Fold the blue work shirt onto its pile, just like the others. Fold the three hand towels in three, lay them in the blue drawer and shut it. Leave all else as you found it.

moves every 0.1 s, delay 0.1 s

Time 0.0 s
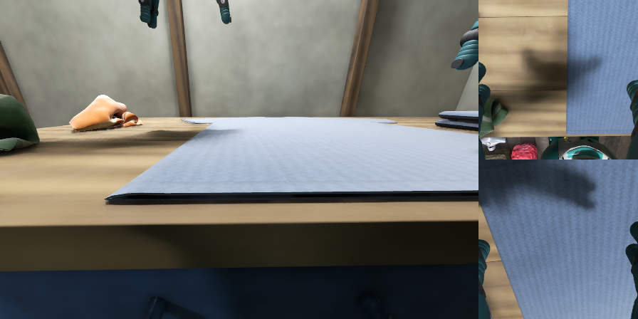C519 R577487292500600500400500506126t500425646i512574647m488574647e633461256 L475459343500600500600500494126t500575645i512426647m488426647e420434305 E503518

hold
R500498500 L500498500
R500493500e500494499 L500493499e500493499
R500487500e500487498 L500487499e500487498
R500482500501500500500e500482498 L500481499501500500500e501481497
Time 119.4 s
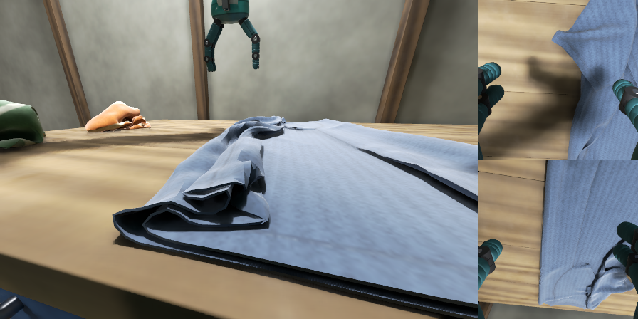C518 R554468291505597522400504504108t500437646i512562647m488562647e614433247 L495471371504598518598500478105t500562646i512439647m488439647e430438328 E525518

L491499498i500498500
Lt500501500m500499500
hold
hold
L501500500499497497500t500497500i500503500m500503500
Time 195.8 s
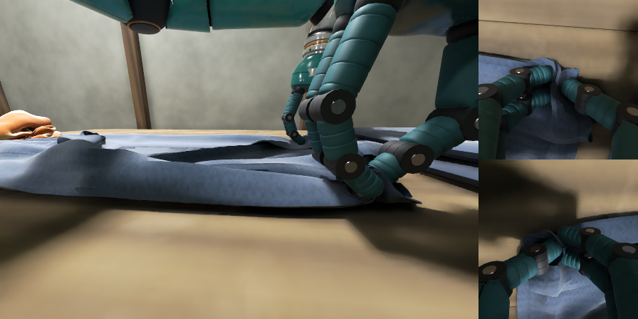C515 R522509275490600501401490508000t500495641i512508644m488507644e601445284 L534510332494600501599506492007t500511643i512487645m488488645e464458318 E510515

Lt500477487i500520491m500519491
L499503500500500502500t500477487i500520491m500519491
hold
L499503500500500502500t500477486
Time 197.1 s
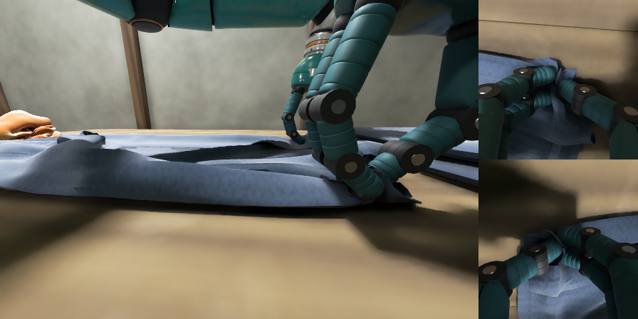C515 R522509275490600501401490508000t500495641i512508644m488507644e601445284 L534511332491600501599509492001t500508642i512490644m488490644e465457317 E510515

R503486500499500498500 L500487500499500499500
R506479500499500497500 L502477501499500498500i500520490
R509475500499500497500 L503471500500500497500
R515474499 L508470499500500498500
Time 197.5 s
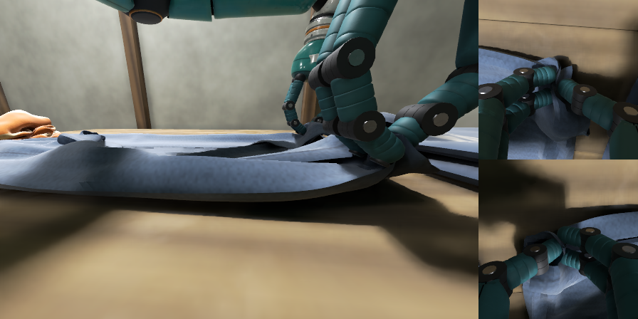C515 R524502275493600500401493508000t500495641i512508644m488507644e602442282 L534504332493600500599507492001t500508642i512490644m488490644e465455317 E510515

R519475499 L512472499
R522478499 L517476499
R525482499 L519480499
R528486498 L522485499
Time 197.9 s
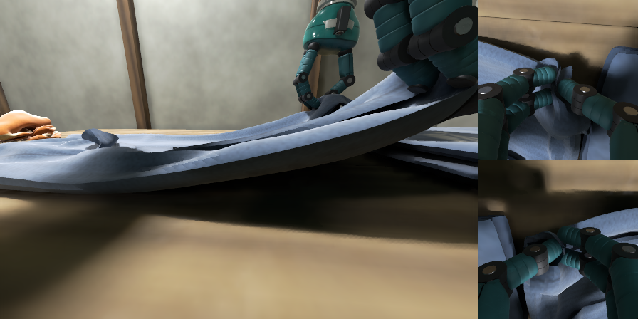C515 R532492274494600500401494508000t500495641i512508644m488507644e609437274 L540492332494600500599506492001t500508642i512490644m488490644e471448314 E510515

R528490498 L524490499
R524494499500500499500 L520494499
R517497499e512499481 L514497499
R508499500e506498489 L507499499
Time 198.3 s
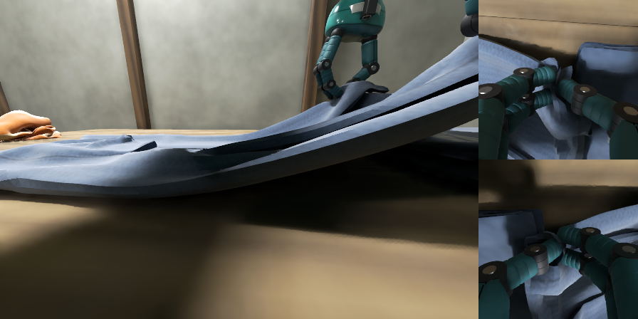C515 R543488273494600500401494508000t500495641i512508644m488507644e619438263 L549488331494600500599506492001t500508642i512490644m488490644e482445308 E510515

hold
R500500500
L500501501
hold
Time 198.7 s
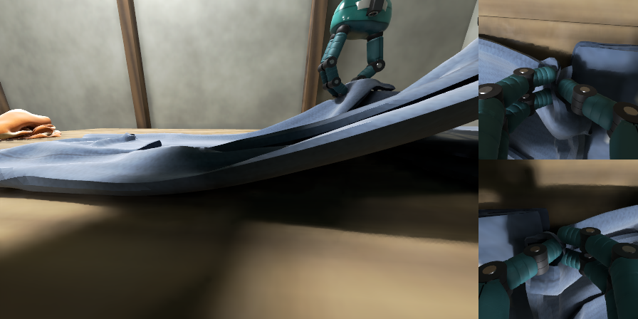C515 R545487273494600500401494508000t500495641i512508644m488507644e621437260 L550487331494600500599506492001t500508642i512490644m488490644e485445306 E510515

hold
L499500500 B500500499
R499500501 L497500501500499500500 B500500498
R498500502500499500500 L496500502 B500500496
R496500503 L495500502500499500500 B500500494
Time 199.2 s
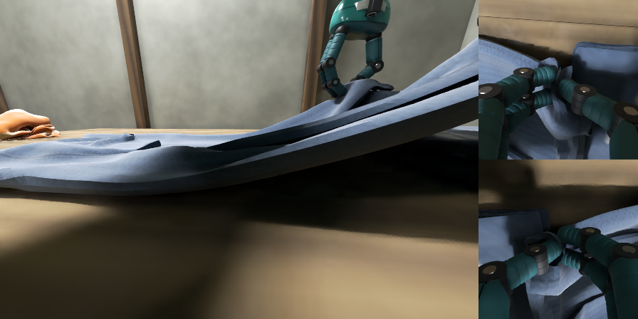C515 R544487273494600500401494508000t500495641i512508644m488507644e621437260 L549487331494600500600506492001t500508642i512490644m488490644e484445307 E510515

R496500503500499500500 L493500503500498500500 B500499492
R495499503500498500500 L491500504500498500500 B500499491
R495499504500498500500 L490500504500498500500 B499499490
R493500505500497500500 L488500504500498500500 B499500488
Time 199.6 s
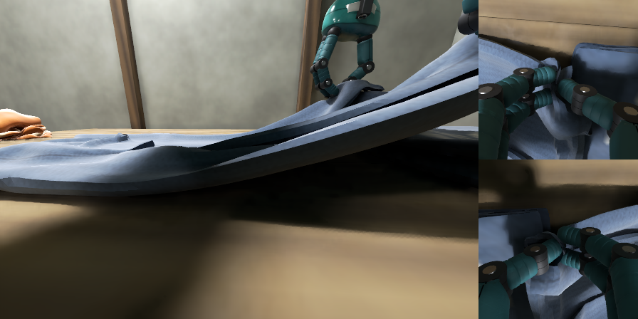C515 R543487275495600500400495506000t500495641i512508644m488507644e619437262 L546487332494600500600506495001t500508642i512490644m488490644e481445308 E510515

R492500504500497500500 L487499505500497500500 B500500486
R491500505500497500500 L486500506500497500500 B500499485
R491500507500497500500 L484501507500497500500 B499499484
R491500506500497500500 L483500506500496500500 B499499482
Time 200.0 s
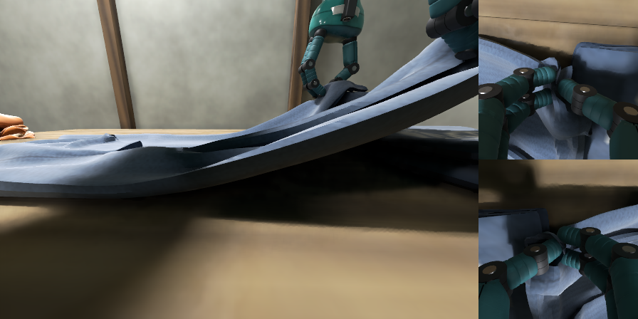C515 R539487277495600499400495502000t500495641i512508644m488507644e616437266 L541487335494600500600506498001t500508642i512490644m488490644e475445311 E510515

R489500505500496500500 L482499505500496500500 B500499481
R489500506500496500500 L481500506499496500500 B500499481
R489501507500496500500 L480500507499496500500 B499499480
R488500507500496500500 L479500506500496500500 B499499478
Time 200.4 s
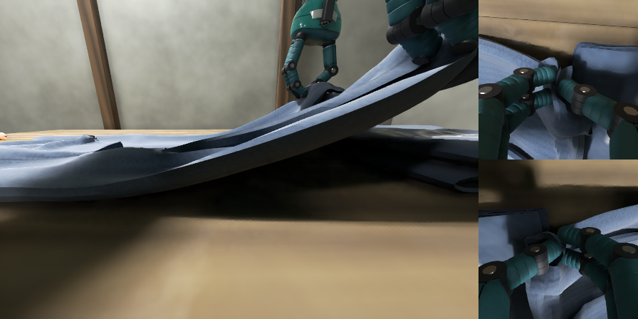C515 R535487280495600499400495496000t500495641i512508644m488507644e611437272 L533487337494600500600506504001t500508642i512490644m488490644e467446315 E510515

R487500506500495500500 L478500505500495500500 B499499477
R486500506500495501500 L477500506500495500500 B499499477
R486500506500495500500 L476500506500495500500 B500498477
R486499506501496500500 L476500505500495500500 B500498477
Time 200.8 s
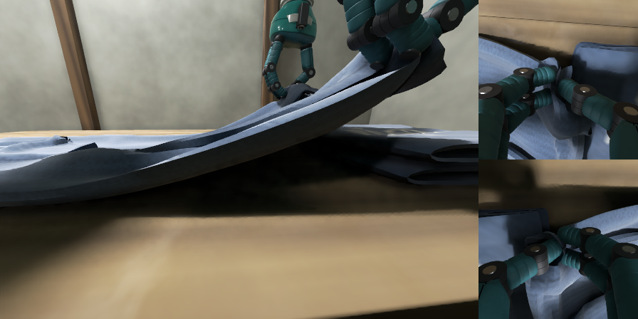C515 R529487283495600498401494489000t500495641i512508644m488507644e606437277 L523487340494600499599506511001t500508642i512490644m488490644e457446317 E510515

R486500506501496500500 L476500505500495501500 B499499476
R485500506500495500500e486497509 L476500504500496501500 B499499476
R485500505500495500500 L476500503500495500500 B499499476
R486500505500495500500 L476500503499495500500 B499499476
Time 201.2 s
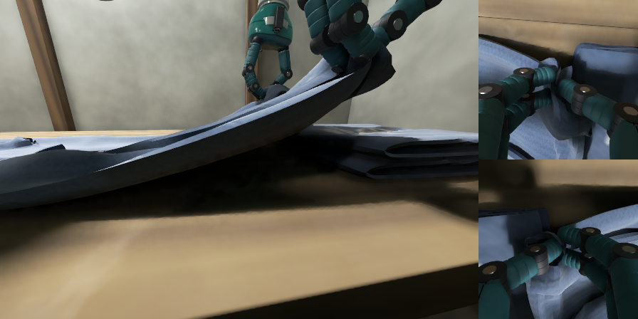C515 R523487285495600498402495482000t500495641i512508644m488507644e600437282 L513487342494600499598506518001t500508642i512490644m488490644e448447319 E510515

R486500505500495500500 L476500503499495500500 B499499476
R485499505500495501500 L476499502500495500500 B500499476
R486500504500496501500 L477500501500496500500 B500499477
R487500504500496500500 L478500502500496500500 B499498478
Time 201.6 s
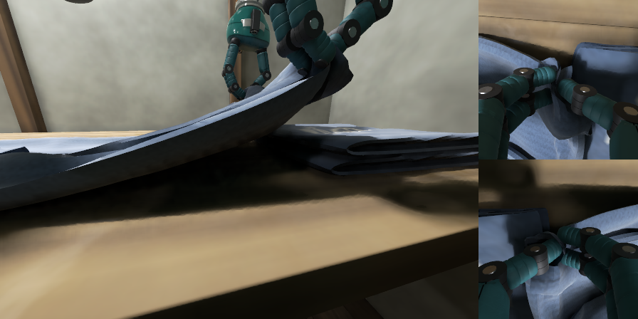C515 R516487288495600498403494475000t500495641i512508644m488507644e593437286 L502487343494600498596506526001t500508642i512490644m488490644e437447319 E510515

R487500503500496500500 L478500501500496500500 B499498479
R487500502500496500500 L480500500500496500500 B499499480
R487500503500496500500 L480500501500496500500 B499499481
R488500503500496500500 L481500501500496500500 B500499481
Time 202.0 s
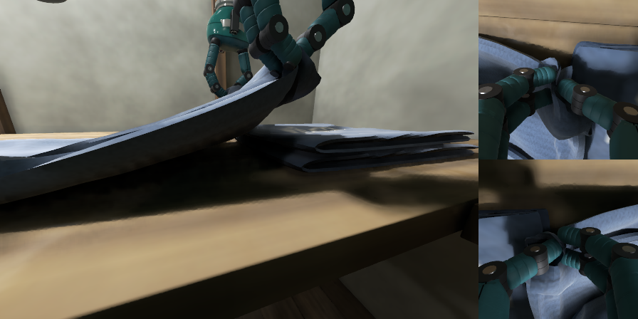C515 R510487289495600497405494469000t500495641i512508644m488507644e587438289 L492487344495600498595506532001t500508642i512490644m488490644e428448318 E510515

R489500502500497500500 L483500499500496500500 B500499482
R490500502500497500500 L484500499500497500500 B500499484
R490500501501497500500 L485500499500497500500 B499500486
R492500501501497500500 L487500500500497500500 B499500487
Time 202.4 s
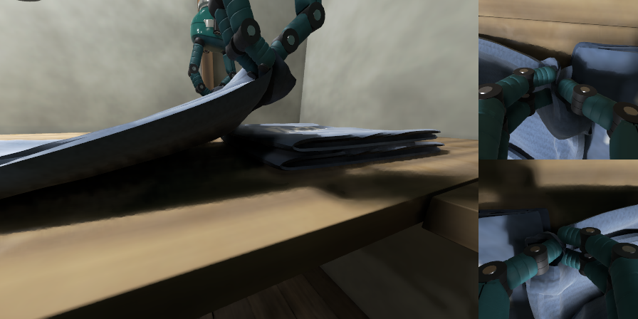C515 R505487290495600497407495464000t500495641i512508644m488507644e582438291 L484488344495600498593506537001t500508642i512490644m488490644e421448316 E510515

R492500501500497500500 L488500499499498500500 B500499488
R494499501e494497501 L490500499499498500500 B500499490
R495500501500499501500e496497500 L492500500500498501500 B500500491
R495500500500498500500 L493499500 B500500493
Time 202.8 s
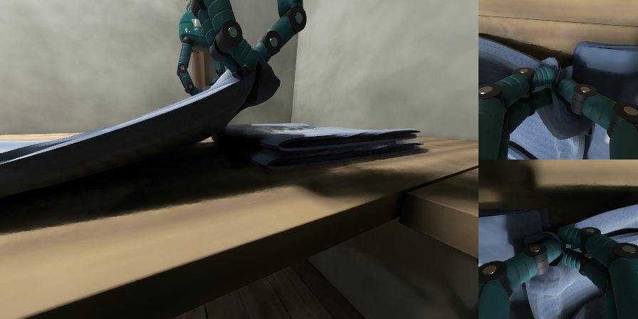C515 R502487290495600497408495460000t500495641i512508644m488507644e579438292 L479488343495600497591506540001t500508642i512490644m488490644e416448315 E510515

R497500500 L494500499500499500500 B500500495
R499500500 L497500500 B500499496
R499500500 L499500500
hold
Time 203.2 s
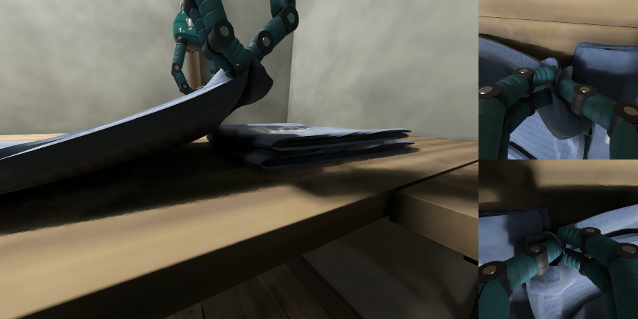C515 R500487291496600497409495459000t500495641i512508644m488507644e577437292 L477488343495600497591506542001t500508642i512490644m488490644e415448314 E510515

L499500500
hold
hold
hold
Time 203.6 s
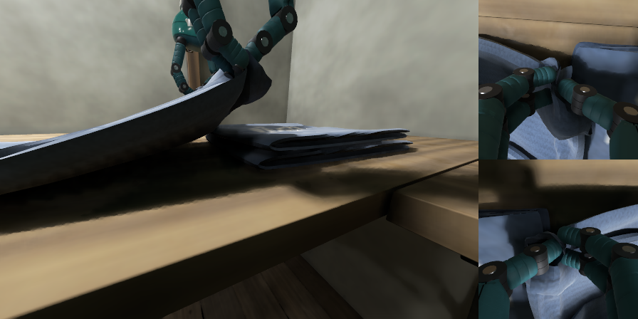C515 R500487291496600497409495459000t500495641i512508644m488507644e577437292 L477488343495600497591506542001t500508642i512490644m488490644e414448314 E510515

E492497
E471490
E448483
E440480
E453484
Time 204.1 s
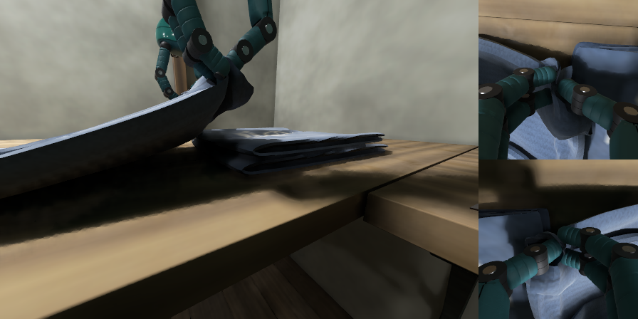C513 R494488290496600497414495450000t500495641i512508644m488507644e570438300 L465488340495600497586506551001t500508642i512490644m488490644e406449305 E504513

hold
hold
hold
hold
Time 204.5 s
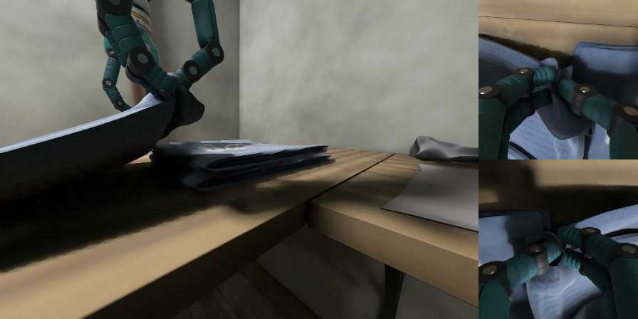C510 R484489289496600496423495437000t500495641i512508644m488507644e557439310 L447490334495600496577506564001t500508642i512490644m488490644e395450289 E495510

hold
hold
R505496504 L505495504502500499500e502489499
R511492509 L510491509505500498500e504484499
R518490513 L515488513508500498500e507487501
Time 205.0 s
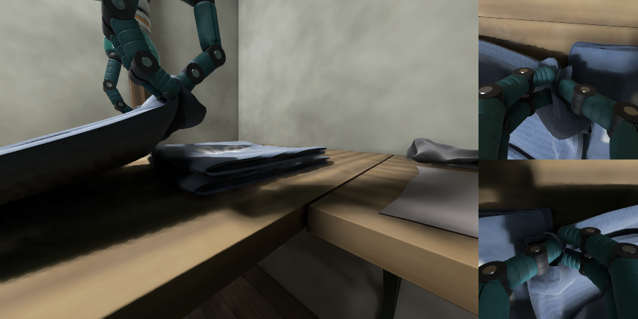C510 R485490290496600496423495436000t500495641i512508644m488507644e558440310 L448490335497600498577504564001t500508642i512490644m488490644e395451289 E495510

R522492516 L517491516508500497500m500519491
R524494518 L520493518508500497500
R524497519501500500500 L522497519506500497500
R524500519 L523501520504500497500
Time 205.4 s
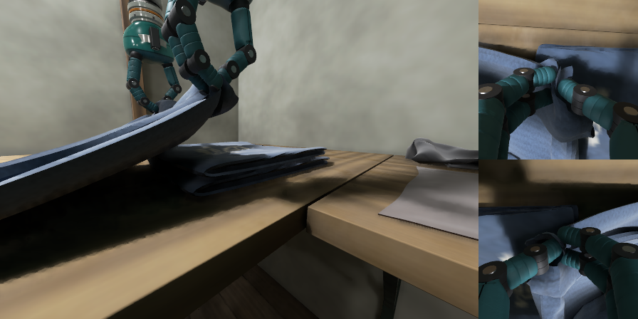C510 R494486297496600496423494436000t500495641i512508644m488507644e568440309 L456486342500600509577494564001t500508642i512490644m488491644e399447290 E495510

R524501520 L524502521504501498500
R525502521e526504495 L524502520504500498500
R525502521500500500500 L524502519505500497500
R524502520 L524503519504500497500
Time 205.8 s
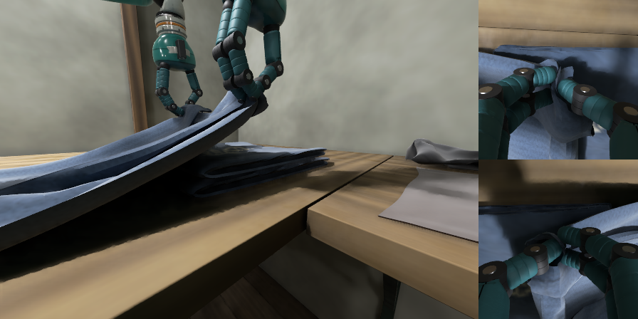C510 R505487306496600497423495436000t500495641i512508644m488507644e580443308 L467487351504599515576487563001t500508642i512490644m488491644e408448295 E495510

R523504519 L523504520504500498500
R523504520 L524503521504500498500
R523505520 L523505520504500497500
R524507520 L524507519503500496500
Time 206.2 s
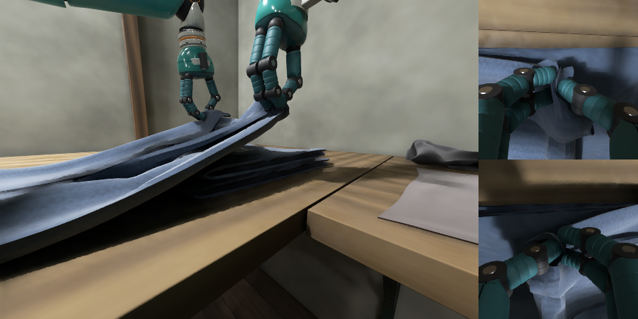C510 R516489315496600496423494436000t500495641i512508644m488507644e589446305 L478489360508598520576481562001t500509642i512490644m488491644e417449300 E495510

R524510520 L523509519503500497500t500476486
R523511520 L523510519503500497500
R522511519e516505492 L522512519503500497500m500519491
R522513518e514504492 L521513518503500497500
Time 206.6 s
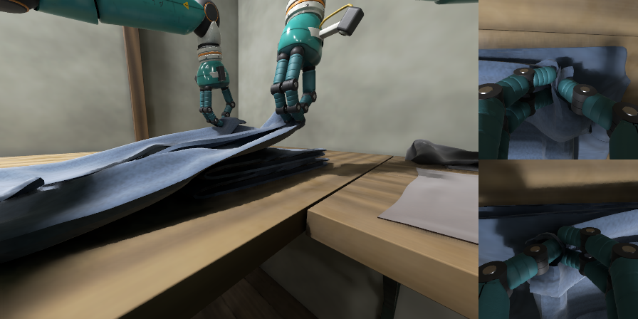C510 R525493322496600496423495436000t500495641i512508644m488507644e597450302 L487492367512597523575476561001t500509643i512490644m488491644e427452303 E495510

R521514517 L520514516503501497500
R519517516 L519516516503500498500t500476485
R517519515 L517518515502500499500
R513518511 L513515511
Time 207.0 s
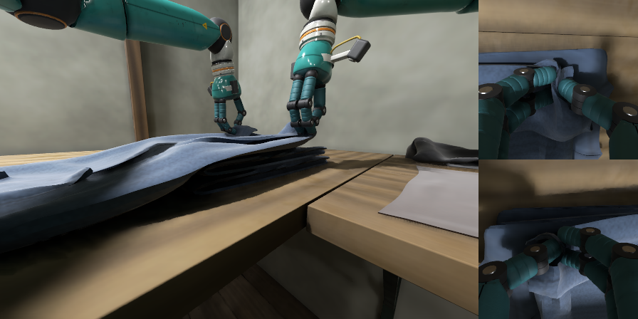C510 R535499331496600496423495436000t500495641i512508644m488507644e602452299 L497499376516595527574471560001t500509643i512490644m488491644e437455305 E495510

R509513507 L509511507501500500500
R504506504 L504506503
L502503501501500500500
hold
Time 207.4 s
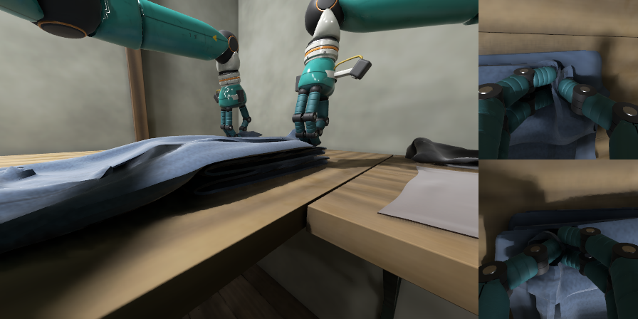C510 R538503333496600497423495436000t500495641i512508644m488507644e605455298 L500502378516595528575470560001t500509643i512490644m488491644e443458305 E495510

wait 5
R502502501i500482491 L501502502i500520491
R503502502t500513493i500488495m500488495 L503502503500500501500t500483491i500514494m500513494
R503502503t500499500i500499500m500499500 L504502503500500502500t500497498i500502499m500502499
R503502503t500488504i500508503m500508503 L503502503500499502500t500509502i500493502m500492502
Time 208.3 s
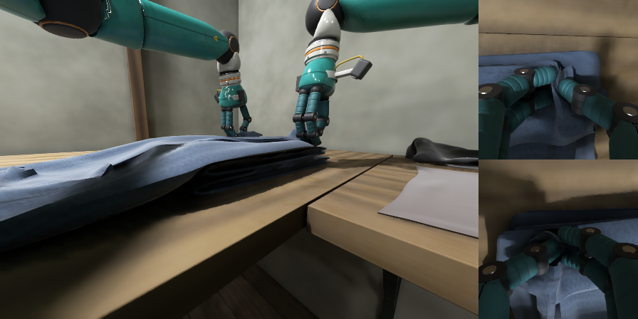C510 R538503334496600497423495436000t500495641i512508644m488507644e605455298 L500503379515595528575470559001t500509643i512490644m488491644e445458305 E495510

R503503503500500499500t500484504i500511502m500512503 L503502503t500512503i500490502m500490502
R503502502t500486504i500510502 L503502503500500502500t500512503i500490502m500490503
R502502502t500485502i500512501m500515502 L503503503500500502500t500509502i500488502m500487503
R502502502i500505500 L503504503500500502500t500504500i500490501m500487503
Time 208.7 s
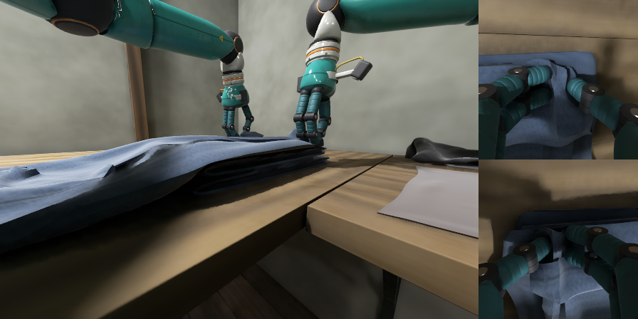C510 R540503335496600497423495436015t500483645i512517646m488514645e605455298 L501502380513595528575472560017t500519645i512483646m488486645e449457305 E495510

R502503502t500486501i500505500m500516502 L502504503500499502500t500504500i500488501m500484503
R502503502t500488500i500503500m500514501 L502505503500499502500i500490500m500485502
R502502502500500499500t500488500i500504500m500515501 L502506503500500502500t500505500i500489500m500482502
R503502502t500489500i500505500m500515500 L502506502500500502500i500491500m500482502
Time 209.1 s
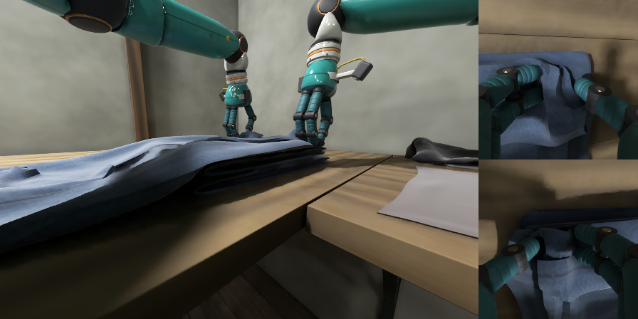C510 R541503336496600497423495436035t500472645i512523647m488525646e605455298 L503502381510595529575474560031t500524646i512474647m488479645e454457304 E495510

R502502502t500490500i500505500m500513500 L501506502500499502500t500505500i500490500m500480502
R501502502t500497500i500506500m500513500 L501507502500499503500t500505500i500491500m500479502
R501502502t500503500 L501507502t500505500i500491500m500477502
R501502502t500505500m500508501 L501507502500500502500m500478502
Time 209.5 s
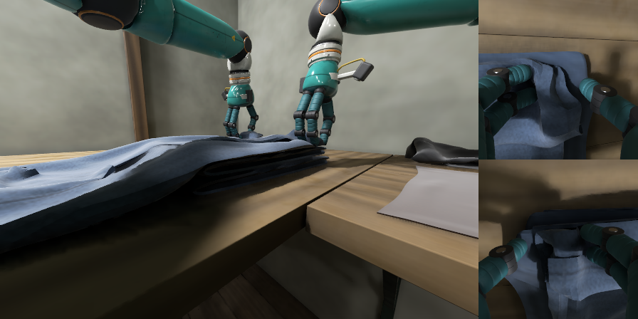C510 R542503337497600497423496436054t500461645i512529647m488536646e605455298 L504502381507595529576476561043t500530646i512467646m488473645e458456303 E495510

Rt500505500i500502500m500505501 L500507502m500478503
Rt500504500m500502501 Li500497501m500479503
Rt500503500m500500501 L499506501m500479503
Rm500499501 L498507501i500500501
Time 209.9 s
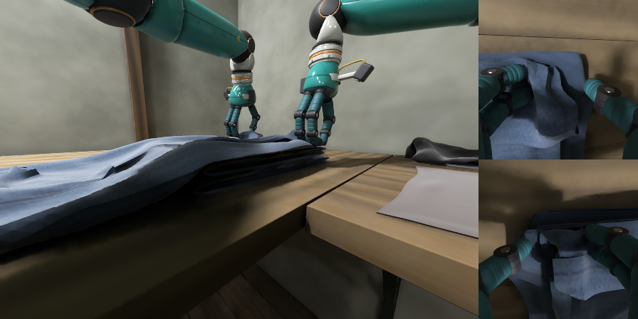C510 R542504337497600497423496436052t500467645i512532647m488539646e606455298 L504501382506596529576477560050t500533646i512462646m488469645e462456302 E495510

Rm500498501 Li500501501
Rm500497501 Li500502501
R499501500t500498500i500501500 L498507501t500502500i500501500m500478502
R498497499m500497501 L496503499i500502500
R496491498t500497500m500497501 L495497498m500477502
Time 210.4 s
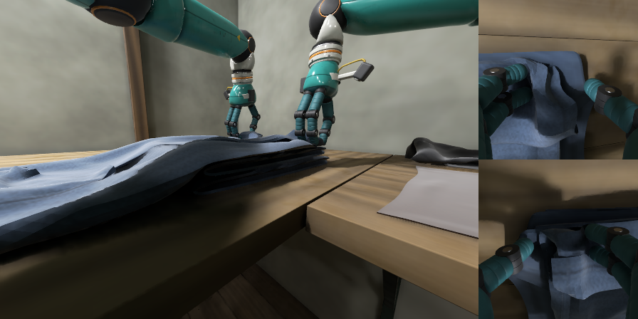C510 R542503337497600497423496436050t500467645i512533647m488537647e606455298 L505501382506596529576477560051t500534646i512464647m488467646e462456302 E495510

R495483497i500501500 L494489498
R496477497m500498500 L495482497
R496477497m500499499e495488501 L496479497499500500500i500501499m500498500
R495480496e495489501 L496480497m500514500
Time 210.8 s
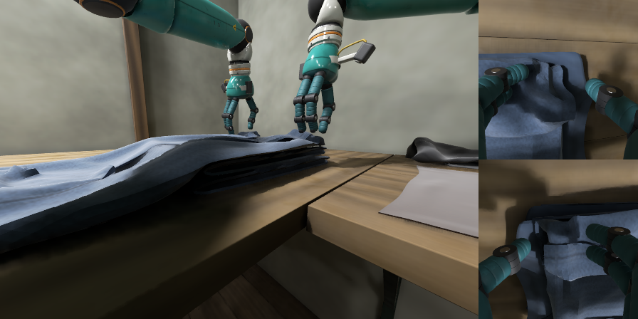C510 R541495336497600497423496436051t500465645i512533647m488534648e604453298 L502495380505596529576478561062t500535646i512465647m488446648e459453302 E495510

R493483494e495491501 L494483495498500499500m500518499
R490485492 L490487492497500499500m500516499
R486486490 L486486490497500499500
R483487487 L484488487496500500500
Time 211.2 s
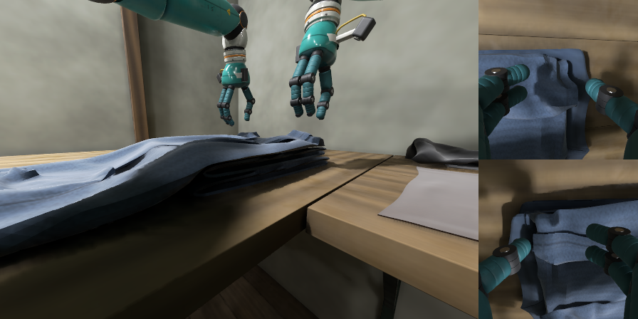C510 R537488333497600497423496436051t500465645i512534647m488534647e602449298 L499488378506597525576479561053t500535646i512466646m488464647e456449302 E495510

R481489485 L481491484496500500500
R479492484 L480493483496500499500
R482495487 L482496486
R487498490 L487499490498500500500
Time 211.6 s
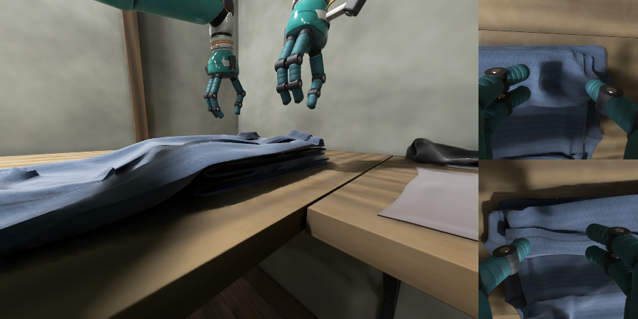C510 R528484326497600498423496436051t500465645i512534647m488534647e597446301 L491484371507598520576482563052t500535646i512466646m488466647e443447303 E495510

R494500495 L494500494
R498500499
R500500500
hold
B500500501
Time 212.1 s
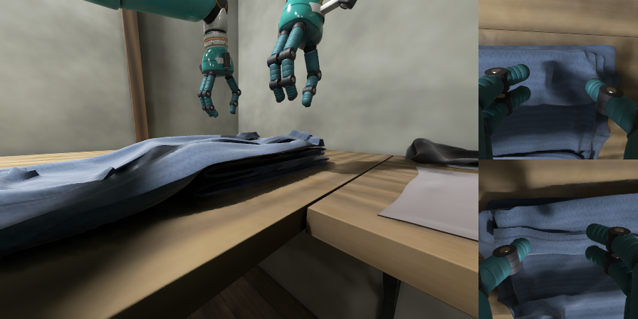C510 R526484324497600497423496436051t500465645i512534647m488534647e595446302 L488484369507598519576483563052t500535646i512466646m488466647e437447303 E495510

B500500510
B500500527
B499500544
B499501555
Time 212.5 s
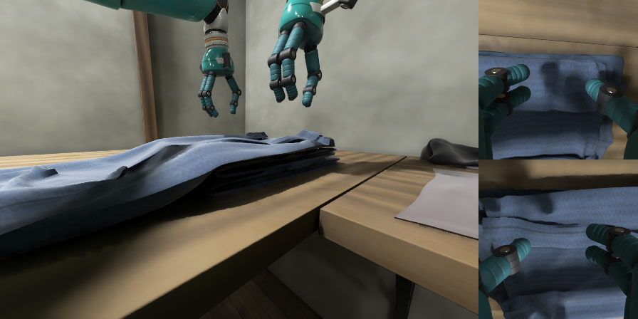C510 R526484324497600497423496436051t500465645i512534647m488534647e597446300 L488484369506598519576483563052t500535646i512466646m488466647e439447304 E495510

B499501561
B499500558
B499500549
B500500535
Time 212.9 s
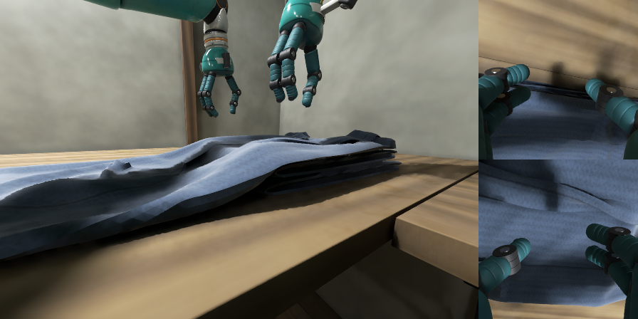C510 R526484324497600497423496436051t500465645i512534647m488534647e597446300 L488484369507598519576482563052t500535646i512466646m488466647e439447304 E495510

B500500517
hold
hold
hold
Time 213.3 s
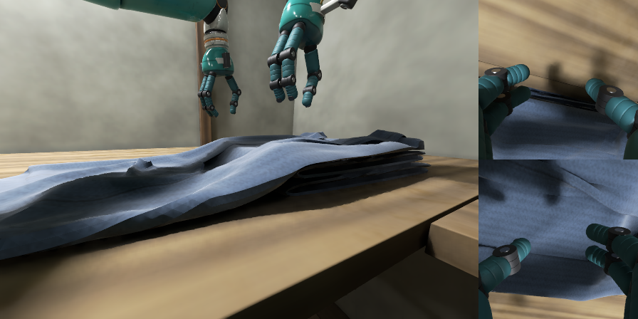C510 R526484324497600497423496436051t500465645i512534647m488534647e595446302 L488484369507598519576482563052t500535646i512466646m488466647e437447303 E495510

hold
R491500490500501500500 L494500492499501500500
R481500479500502500500 L488500482498502501500
R471500469500503500500 L479500474498504502500
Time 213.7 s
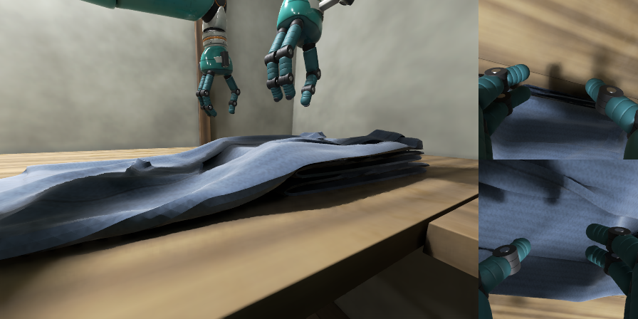C510 R523484321497600497422496437051t500465645i512534647m488534647e594445302 L487484366507598518577483562052t500535646i512466646m488466647e435447302 E495510

R465501463500505500500 L474501468497505502500
R462502461500505500500 L472502467496505502500
R462503463500505500500t500501500i500499500m500499500e467488508 L473502467495505502500t500499499m500501499
R463503464500505500500 L472503469495505502500t500499500i500501501
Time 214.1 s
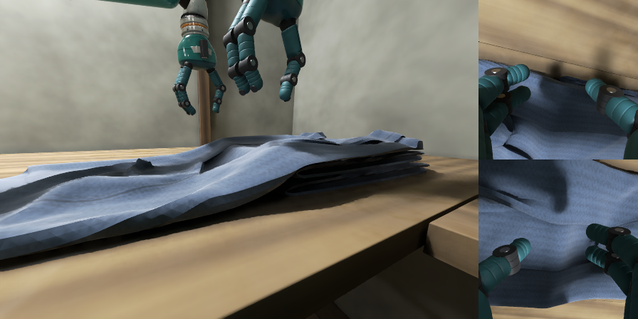C510 R508484306497600498418497442051t500465645i512534647m488534647e584443306 L476485353504599514581488557052t500535646i512466646m488466647e419447300 E495510

R463503466499504500500 L472503471496504502500i500501500m500501500
R463505468499504501500 L471504472496504502500
R463505470500505501500t500501500i500499500m500499500 L471504473496505502500t500499500
R464506472500505500500e460491499 L471506474496505502500i500501500
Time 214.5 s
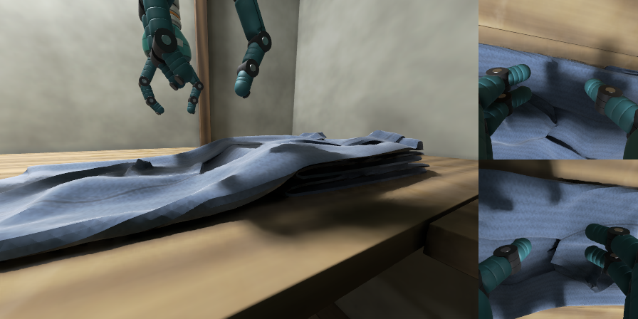C510 R491486291497600498414497448050t500466645i512533647m488533647e567439309 L463487340502600508585494552050t500534646i512467646m488467647e404448294 E495510

R464506474500505500500e460491496 L470506475496505503500
R464506476500505501500e460494495 L469506477496505503500
R465506477500504501500e461496494 L469506479496505502500m500501500
R465508479500504500500e461498492 L468506481496505502500
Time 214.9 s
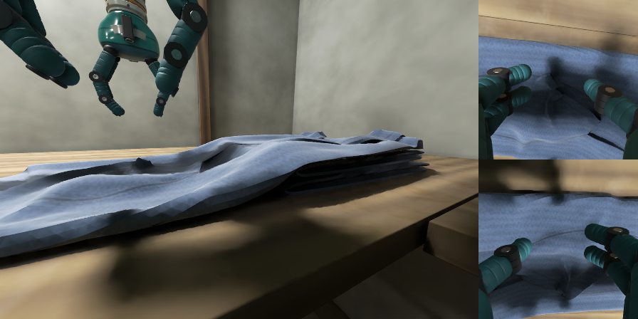C510 R475489280497600499411497455049t500467645i512532647m488533647e549435308 L449489329499600503589500545049t500533646i512468646m488467647e392450287 E495510

R464510480500504500500e461500491 L467508482496504502500
R464514482500503501500e462503490 L467512483497503501500
R465519483e464507489 L466518483
R466526484e465513490 L465527484
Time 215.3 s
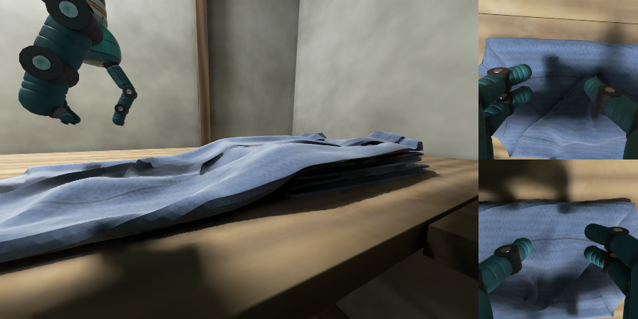C510 R459494271497600499409497460048t500467645i512532647m488533647e531435303 L435494321497600499592503540049t500533646i512468646m488468647e381451277 E495510

R468530486e467515490 L466530486
R475527489 L473526489
R483519493 L482519492
R492509497 L491509497
